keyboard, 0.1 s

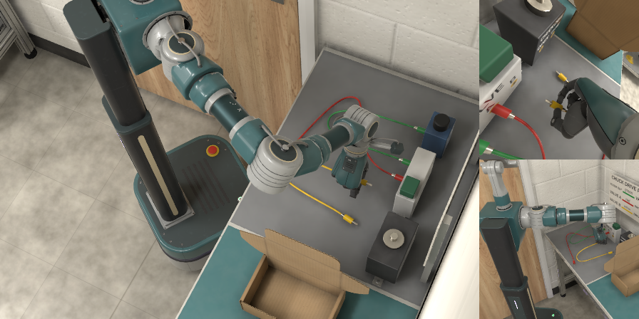R 130 1801 823, 19 96 21, -46 27 -84, 3, tips 19 34 106, 21 57 109, 6 45 63, -10 43 56, -22 42 51. Base. Camera 1845, -9 89 45, 99 10 0

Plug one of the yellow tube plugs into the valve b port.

> d11 s5 x3 thumb 1 -1 1 index 0 0 -1
